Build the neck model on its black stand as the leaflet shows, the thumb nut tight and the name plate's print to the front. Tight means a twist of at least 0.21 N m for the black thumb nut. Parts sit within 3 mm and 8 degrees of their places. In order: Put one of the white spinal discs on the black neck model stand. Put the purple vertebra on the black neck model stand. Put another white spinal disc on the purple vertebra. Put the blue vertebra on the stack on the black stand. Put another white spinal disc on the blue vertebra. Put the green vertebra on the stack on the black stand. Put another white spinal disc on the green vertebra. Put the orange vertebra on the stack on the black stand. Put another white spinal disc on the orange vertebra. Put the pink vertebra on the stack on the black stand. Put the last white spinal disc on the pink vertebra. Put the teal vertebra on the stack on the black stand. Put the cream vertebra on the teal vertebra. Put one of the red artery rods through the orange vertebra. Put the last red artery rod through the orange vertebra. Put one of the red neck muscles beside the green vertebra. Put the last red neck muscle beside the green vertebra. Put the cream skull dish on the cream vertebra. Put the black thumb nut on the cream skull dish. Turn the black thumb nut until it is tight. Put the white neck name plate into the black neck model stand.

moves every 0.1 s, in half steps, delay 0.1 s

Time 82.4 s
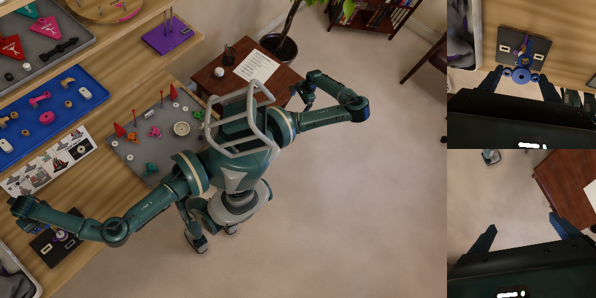C561 R651833500499600501461499592110e672745435 L383830335499600499566502575074e457779316

L506502498
L502506500
L500508500
L500510500
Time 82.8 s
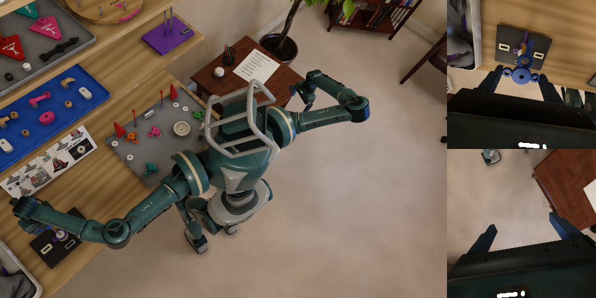C561 R651833500499600501461499592110e672745435 L385830335499600499567502574074e457779315

L500512500
L500512500
L500510500
L500510498
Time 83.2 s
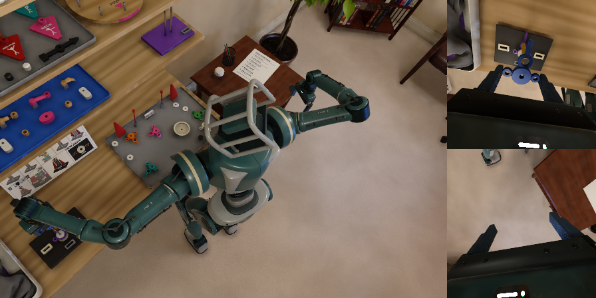C561 R651833500499600501461499592110e672745435 L385833335499600499567502574074e457779315

L500512498
L500512500
L500512500
L500510500e498508500
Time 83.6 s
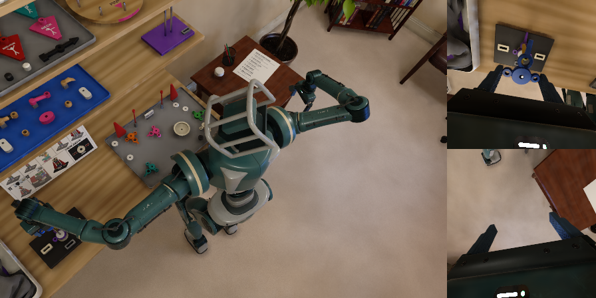C561 R651833500499600501461499592110e672745435 L385835335499600499567502574074e457779315

L502508498
hold
hold
L500514498502500500508
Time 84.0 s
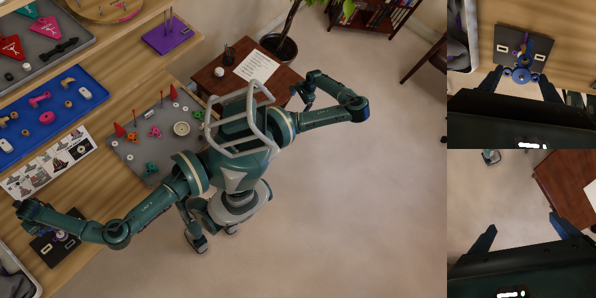C561 R651833500499600501461499592110e672745435 L385837335499600499567502574074e457780315

L500530498504500504500
L500534498513500515500
L498532498522500526500
L498532500527498532500
